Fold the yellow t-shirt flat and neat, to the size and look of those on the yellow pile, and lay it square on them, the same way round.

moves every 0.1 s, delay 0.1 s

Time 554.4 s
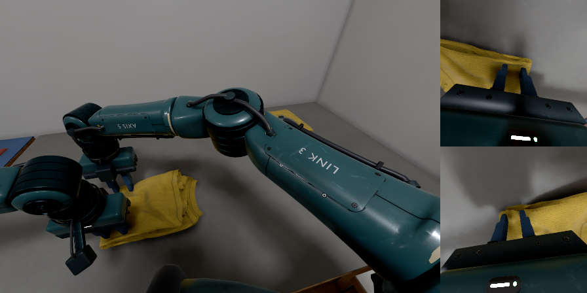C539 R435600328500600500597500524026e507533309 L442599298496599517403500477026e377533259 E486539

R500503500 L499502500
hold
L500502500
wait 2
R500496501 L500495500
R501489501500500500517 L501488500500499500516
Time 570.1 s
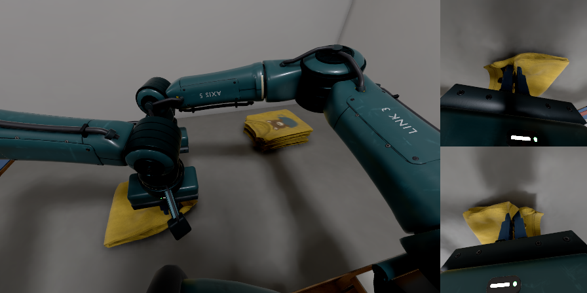C539 R466587335494600503597506524006e542521323 L473587305489598518403494475006e404523285 E486539

R497490499501500496500 L496490499501501496500
R497493499501500497500 L497492499501500496500
R498496500501500498500 L498496500
L499499500
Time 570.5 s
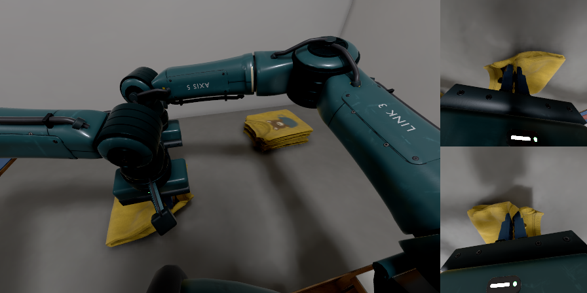C539 R464583334499600504597500524006e539519321 L471582305495598520403500475006e400523282 E486539

hold
hold
R500500500
R500499500 L500499500
R498495500501500500500 L498495500
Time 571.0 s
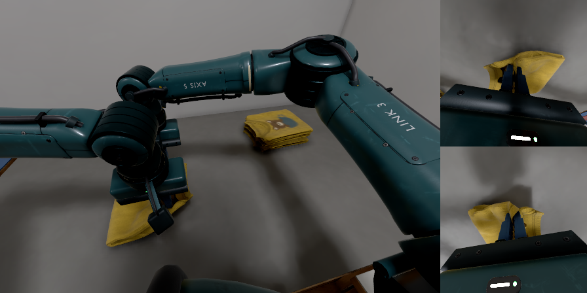C539 R464583334499600504597500524006e539519321 L471582305495598520403500475006e400523282 E486539

R496490499 L496490499501501500500
R494486498 L494486498
R493483499501500499500 L494484499501500499500
R494481500 L494482500502500498500e492490490
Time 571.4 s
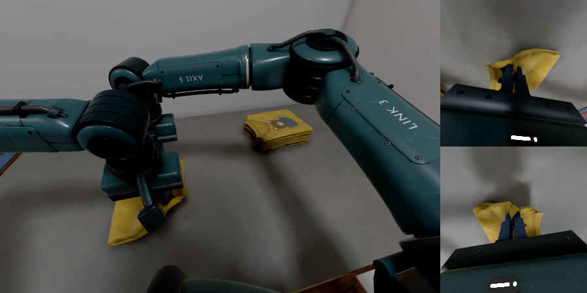C539 R462579334499600505597499524006e537517320 L469578304496598521403501476006e398521281 E486539

R495481500501500499500 L495481500502500497500
R497480501502500498500 L497480501
R497479501502500498500 L498480501501500498500
R498480503502500498500 L499480503502501497500
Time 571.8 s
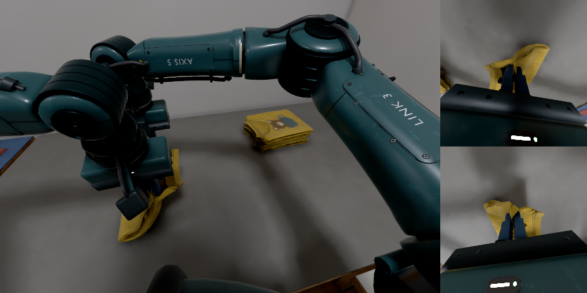C539 R460569334502600508597496524006e534512318 L468569305499597523403505476006e395517276 E486539

R499481506502500498500 L499481506503501496500
R500482508502500498500 L500483508502500496500
R500484508502500498500 L500484508502500497500
R501486508502500498500 L500486508502500497500
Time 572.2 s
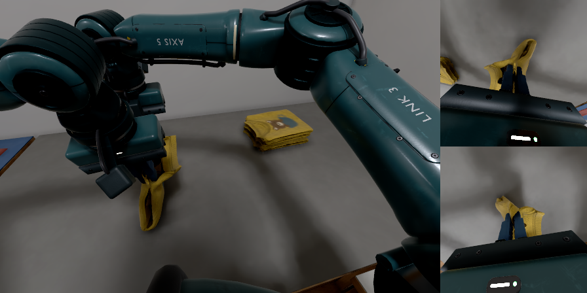C539 R460561337505599511597493524006e531509315 L467561308505596526403511477006e393515274 E486539

R501489507 L501489507502501498500
R500494504501500499500 L501494504
R500498501 L501498501501500499500
hold
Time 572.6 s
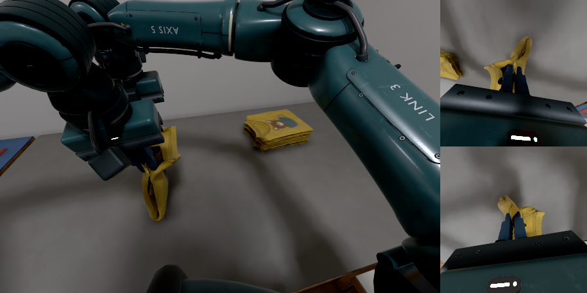C539 R460558339506599512597491523006e530508314 L468558309507596528403514478006e392515273 E486539

hold
hold
hold
R501500501
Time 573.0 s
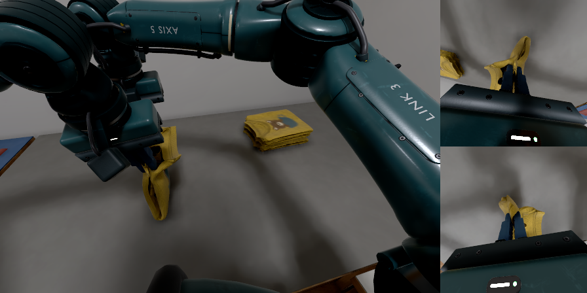C539 R460558339506599512597491523006e530508315 L468558309507596529403514478006e392515273 E486539

hold
L501500500
hold
hold
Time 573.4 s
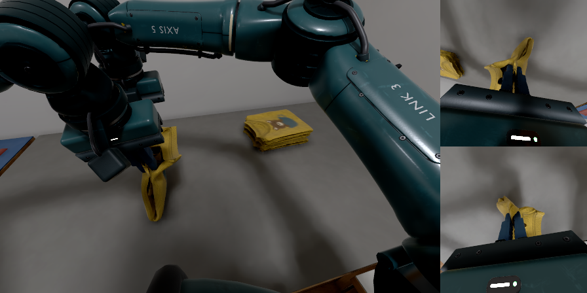C539 R460558339506599512597491523006e530508315 L468558309507596528403514478006e392515273 E486539

hold
hold
hold
hold
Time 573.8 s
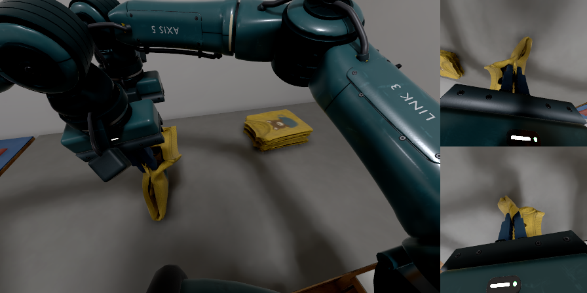C539 R460558339506599512597491523006e530508315 L468558309507596529403514478006e392515273 E486539

hold
hold
hold
R500498500 L500498500
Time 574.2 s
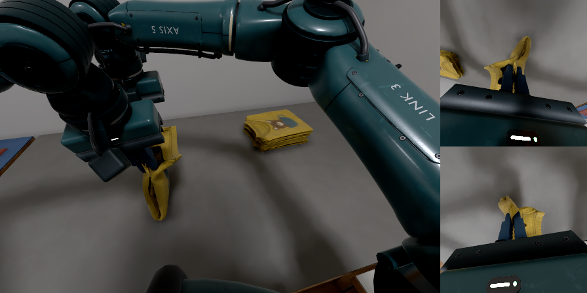C539 R460558339506599512597491523006e530508315 L468558309507596529403514478006e392515273 E486539

R500491500e500490499 L500492500e500489499
R500482500e501481499 L500483500e500480499
R500476500e500476499 L500476500e500475499
R500474500e500476499 L500473500e501476500
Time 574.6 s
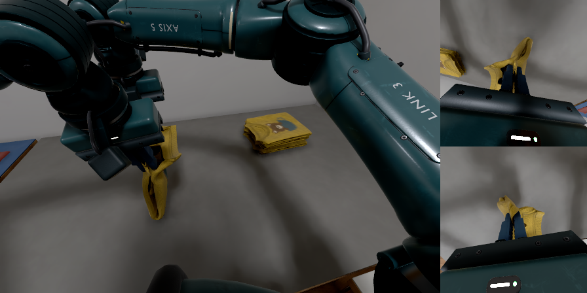C539 R460557339506599512597491523006e530507314 L468557310507596529403514478006e392514273 E486539

R500474500e500476499 L500473500e501476500
R500476500e500477500 L500476500e500477500
R500482500e501479501 L500482500e500479500
R500490500e501486501 L500490500e500486501
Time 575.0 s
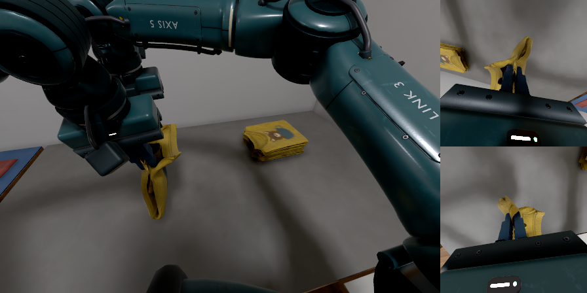C539 R460557339506599512597491523006e530507314 L468557310507596529403514478006e393514273 E486539

hold
hold
hold
hold
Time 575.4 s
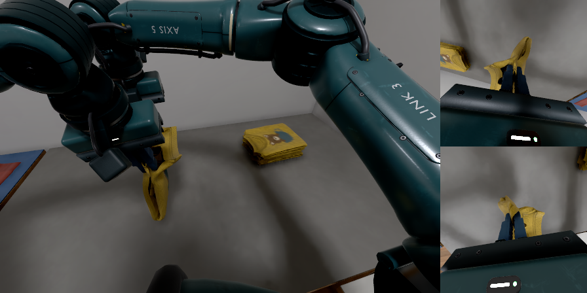C539 R460558339506599512597491523006e530507314 L468558310507596528403514478006e393514273 E486539

hold
hold
B500499500
B500498498
B501497496
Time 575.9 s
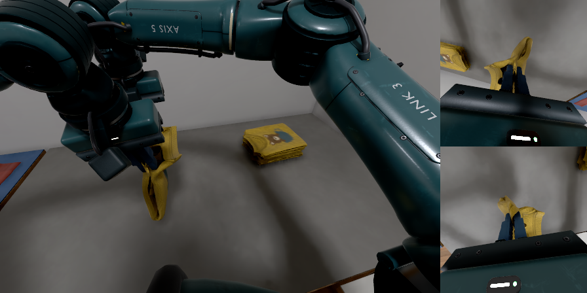C539 R461558339506599512597491523006e531507314 L468558310507596529403514478006e393514273 E486539

B501496493
B501494491
B501492489
B502491487
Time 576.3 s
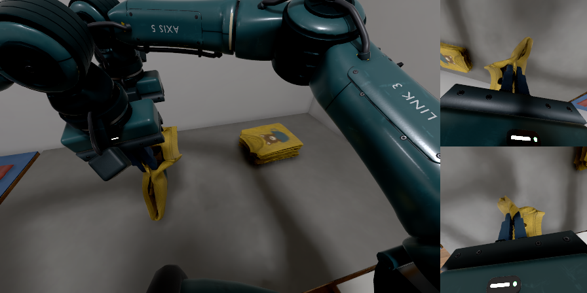C539 R461558339506599512597491523006e531507315 L468558310507596529403514478006e393514274 E486539

B502490486
B502490486
B502490486
B502490485
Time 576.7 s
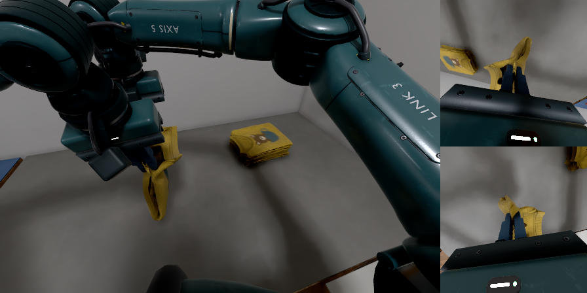C539 R460558339506599512597491523006e530507314 L468558310507596528403514478006e393514273 E486539

B502491486
B502491487
B501492489
B501494491
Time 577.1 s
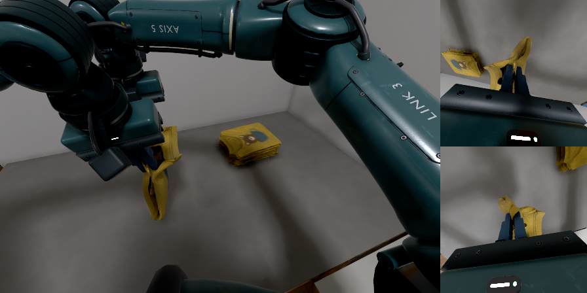C539 R460558339506599512597491523006e530507314 L468558310507596528404514478006e393514273 E486539

B501496493
L499500500 B501497495
hold
hold
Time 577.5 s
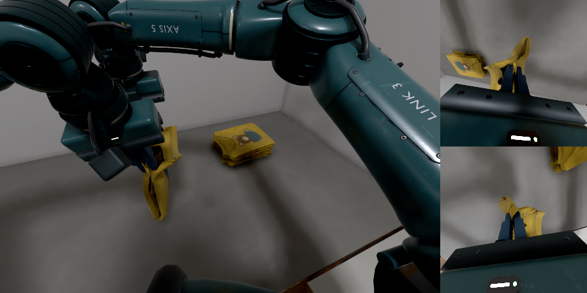C539 R460558339506599512597491523006e530507314 L468558310507596528404514478006e392514273 E486539

hold
hold
hold
hold
hold
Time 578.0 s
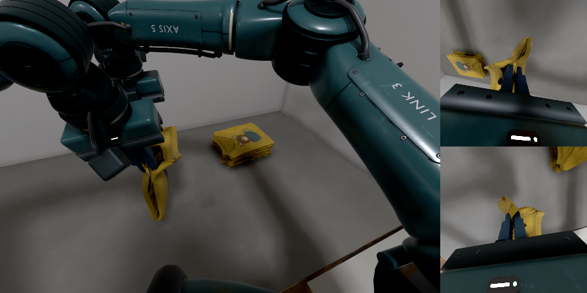C539 R460558339506599512597491524006e530507314 L468558310507596529404514478006e392514273 E486539

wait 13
R503500505501500500500 L503500505502500498500
R506500510502499499500 L506500510503500497500
R508501513503499499500 L509500513504500496500
R509501514503499499500 L510501513504499495500
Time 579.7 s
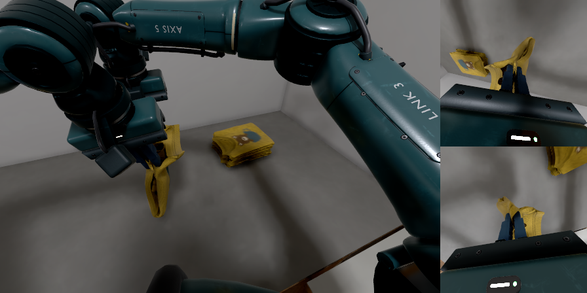C539 R463558342507599515596490524006e532507315 L470558313511594532404518478006e393515274 E486539

R510500515504499499500 L510501514505499495500
R510500516504499499500 L511500515505500495500
R511500517504499499500 L512500517505500494500
R511501519504498499500 L512500518505499494500
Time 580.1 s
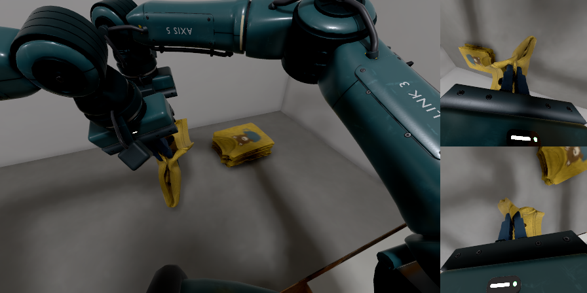C539 R467558349508598520596487525006e535507316 L475558320518591538406527479006e394518276 E486539

R512501520504498499500 L513500518505499493500
R513501520504499499500 L514500519506500493500
R514501520505499499500 L514501520506500493500
R514501521505498499500 L515501521506499493490
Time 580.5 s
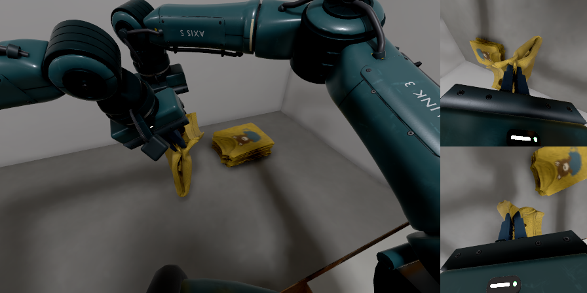C539 R472559356509596525595485527006e537507317 L480558327525586545409536481006e395520278 E486539

R514500522505498499500 L516501521506499493500
R515501523505499498500 L516500521506499493500e507506507
R516501523505498498500 L517500522506499492500e507506507
R516501523505498499500 L517500523506500492500
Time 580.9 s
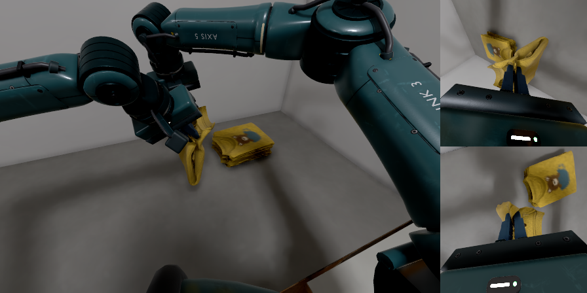C539 R479559367510594533594480528006e542508318 L487559337533578553414548483005e399524282 E486539

R517501524505498499500 L518501523506500492500
R517502524505498498500 L518501523505499492500
R517501525505498498500 L518501524505499492500
R516501526505498499500 L518501525506500492500
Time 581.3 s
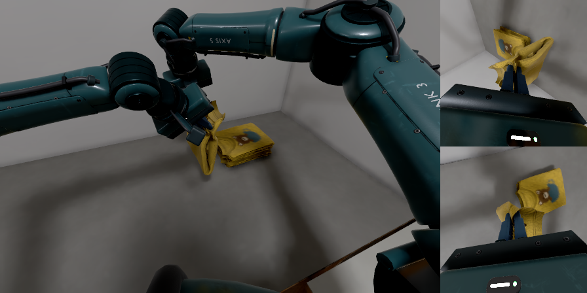C539 R486560377511591539592476530006e546509319 L495560347541570559420558486005e404529286 E486539

R517501527505498499500 L518501525506500492500
R517502528505498499500 L518500526505499492500
R517502528505498499500 L518500527504499492500e516508509
R517501528505498499500 L518501527505499492500
